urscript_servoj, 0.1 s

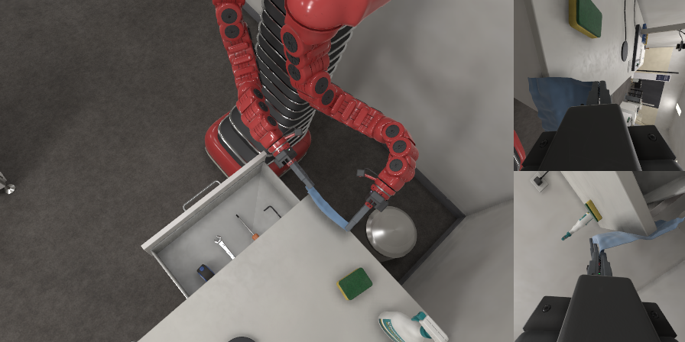R joints -53 5 -10 24 33 -17 83, 283 456 272, 0 99 -17, -67 -13 -73, 2. L joints 87 10 19 23 97 -32 33, 284 636 271, 85 12 -51, 50 7 86, 2. Torso joints 678. Camera 739 561 1395, -29 -21 -93, -75 66 9
servoj([-0.9319, 0.0942, -0.1751, 0.4220, 0.5815, -0.2909, 1.4443]) # right
rq_move(249) # right
servoj([1.5176, 0.1761, 0.3298, 0.4007, 1.6855, -0.5610, 0.5797]) # left
rq_move(250) # left
set_torso([0.678])

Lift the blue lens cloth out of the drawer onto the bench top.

servoj([-0.8871, 0.1051, -0.1566, 0.4059, 0.6586, -0.2892, 1.4308]) # right
rq_move(243) # right
servoj([1.4514, 0.1747, 0.3379, 0.4098, 1.6394, -0.5494, 0.6343]) # left
rq_move(255) # left
